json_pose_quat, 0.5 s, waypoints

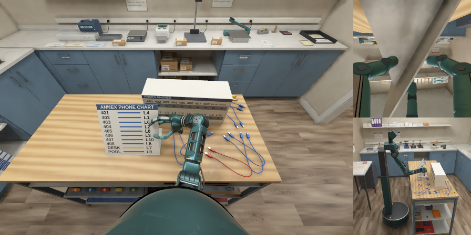R 526 115 147, -13 96 -23, -87 0 49, 60, tips 0 -37 153, 33 19 153, -34 19 153. Base. Head 0 50. Camera 107 0 731, 64 0 -77, 0 -100 0
{"arm": {"position": [0.526, 0.115, 0.147], "rotation": [0.273, -0.436, 0.651, 0.559], "gripper": 0.060, "thumb": [0.000, -0.037, 0.153], "index": [0.033, 0.019, 0.153], "middle": [-0.034, 0.019, 0.153]}, "base": [0.000, 0.000, 0.000], "head": [0.000, 0.872]}

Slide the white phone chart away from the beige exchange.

{"arm": {"gripper": 0.041, "thumb": [0.000, -0.027, 0.153], "index": [0.025, 0.014, 0.153], "middle": [-0.026, 0.014, 0.153]}, "base": [0.000, 0.000, 0.001]}
